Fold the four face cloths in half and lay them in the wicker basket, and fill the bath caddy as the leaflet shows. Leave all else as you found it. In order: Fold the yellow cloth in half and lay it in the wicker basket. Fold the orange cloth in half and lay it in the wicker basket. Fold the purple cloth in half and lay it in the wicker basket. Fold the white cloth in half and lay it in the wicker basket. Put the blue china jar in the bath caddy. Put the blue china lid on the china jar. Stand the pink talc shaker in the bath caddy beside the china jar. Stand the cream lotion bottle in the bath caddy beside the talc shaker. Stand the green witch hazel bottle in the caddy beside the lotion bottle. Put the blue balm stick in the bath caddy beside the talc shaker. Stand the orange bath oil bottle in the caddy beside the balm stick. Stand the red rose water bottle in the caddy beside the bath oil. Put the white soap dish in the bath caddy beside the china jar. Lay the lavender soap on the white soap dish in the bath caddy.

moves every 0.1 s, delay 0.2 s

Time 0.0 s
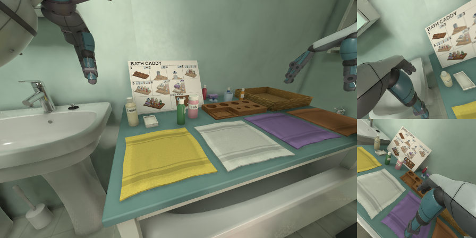C526 R613522356500600500447500585119t521487652i530630654m506630655e664564293 L432517358500600500553500415119t521514652i530370654m506370654e388534267 E469526

hold
R500498500 L500498500
R500494499e500495499 L500494499e501494499
R501489499e501490499 L501488499e503489498
R501484498e501485498 L501482498e505485498
R501480499e501481499 L501479499e506483498
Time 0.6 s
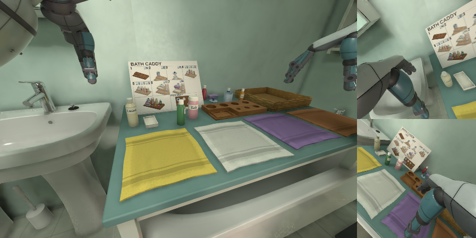C526 R612522356500600500447500585119t521487652i530630654m506630655e664565293 L432517358500600500553500415119t521514652i530370654m506370654e388535267 E469526

R500476500e500477500 L501475500e508481499
R500474500501500500500e500475500 L500474500e509480499
R500473500e501474499 L500473500501500501500e508479498
R500476499e501476498 L500476499e507481498
